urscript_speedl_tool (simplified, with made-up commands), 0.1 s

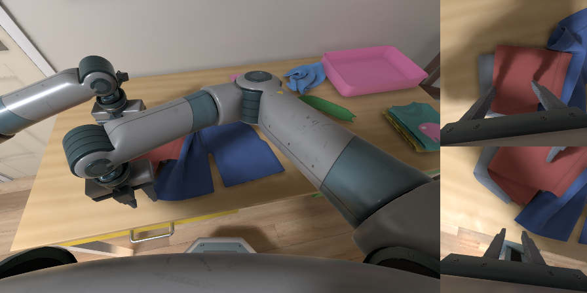R -211 533 168, 0 100 0, 94 0 33, 44. L -279 544 375, -1 100 0, 100 1 9, 100. Base. Head 0 57. Camera 1358, 0 84 54, 100 0 0

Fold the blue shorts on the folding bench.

right: speedl(in_tool([0.000, 0.000, 0.000, 0.00, 0.00, 0.00]), a=5)
right: rq_move(167)
left: speedl(in_tool([0.003, 0.045, 0.004, -0.01, -0.01, 0.76]), a=5)
left: rq_move(56)
set_base([0.000, 0.000, 0.00])
set_head([0.00, 0.00])
